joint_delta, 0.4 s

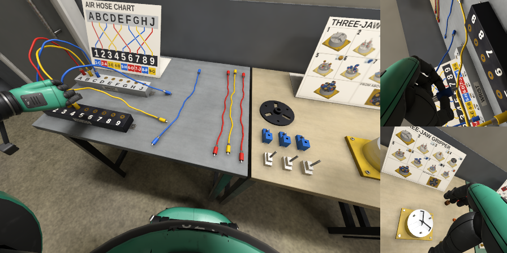R joints 71 124 -26 114 -78 88 -148, 296 -500 422, 1 0 -100, 86 -51 1, 96, tips 15 -12 123, 21 106 124, 4 106 125, -13 107 122, -28 104 102. L joints -14 34 42 119 85 -64 -110, 453 433 145, 83 22 -51, -26 97 -1, 2, tips 18 -34 106, 19 -56 108, 7 -45 63, -10 -43 56, -22 -42 51. Torso joints 251. Base. Head 5 48. Camera 127 7 473, 57 6 -82, 8 -100 -1

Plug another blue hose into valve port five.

R501501499500500500500500 L531458429434406624474498t502480488i505522482m500500500r500500499l500500500 B500500500 E500500
